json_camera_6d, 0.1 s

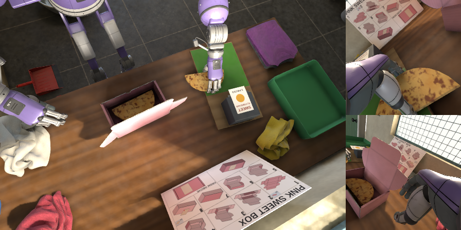R -373 -7 620, 21 16 96, 79 55 -26, 40, tips 15 19 124, 23 74 125, 6 74 125, -10 40 66. L 162 -160 910, -8 29 95, -20 -94 27, 93, tips 15 9 124, 21 -99 126, 4 -100 125, -12 -97 121. Base. Camera 843, 8 -27 -96
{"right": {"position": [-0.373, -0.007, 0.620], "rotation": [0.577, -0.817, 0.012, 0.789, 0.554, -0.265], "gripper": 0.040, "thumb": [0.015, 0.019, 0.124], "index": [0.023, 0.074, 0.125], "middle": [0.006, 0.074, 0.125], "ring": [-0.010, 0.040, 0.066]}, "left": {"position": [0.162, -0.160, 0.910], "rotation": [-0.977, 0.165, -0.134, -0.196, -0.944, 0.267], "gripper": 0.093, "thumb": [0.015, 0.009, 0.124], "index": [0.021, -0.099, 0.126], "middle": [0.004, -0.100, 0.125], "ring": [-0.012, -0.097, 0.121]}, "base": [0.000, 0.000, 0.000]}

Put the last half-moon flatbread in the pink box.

{"right": {"position": [-0.372, -0.007, 0.620], "rotation": [0.577, -0.817, 0.012, 0.789, 0.554, -0.265], "gripper": 0.041, "thumb": [0.015, 0.019, 0.124], "index": [0.023, 0.075, 0.125], "middle": [0.006, 0.074, 0.125], "ring": [-0.010, 0.040, 0.066]}, "left": {"position": [0.162, -0.162, 0.906], "rotation": [-0.977, 0.164, -0.135, -0.195, -0.944, 0.265], "gripper": 0.078, "thumb": [0.015, -0.009, 0.128], "index": [0.020, -0.084, 0.127], "middle": [0.004, -0.095, 0.125], "ring": [-0.012, -0.092, 0.121]}, "base": [0.000, 0.000, 0.000]}
